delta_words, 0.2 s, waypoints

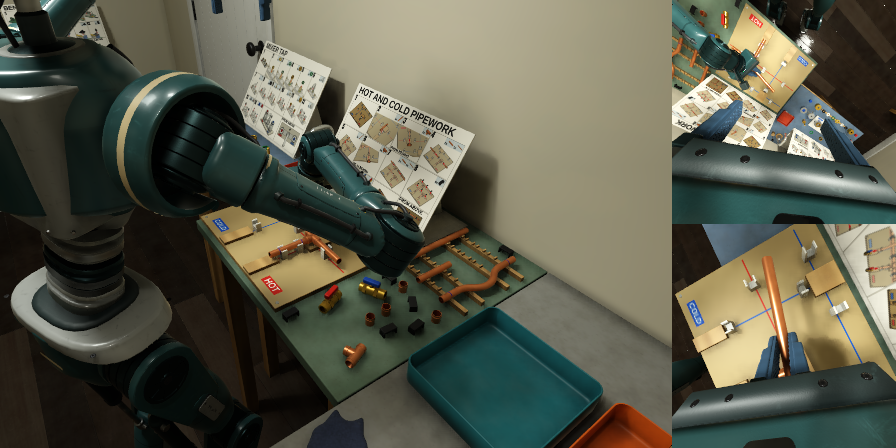R -67 580 916, -17 88 44, 94 0 35, 14. L -183 172 957, 0 100 0, -85 0 53, 110. Base. Camera 683, 0 58 82, 100 -1 0

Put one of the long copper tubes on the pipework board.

R left 25 down 2 away 21 ccw 8 close 14 L tipaway 0 B500500500
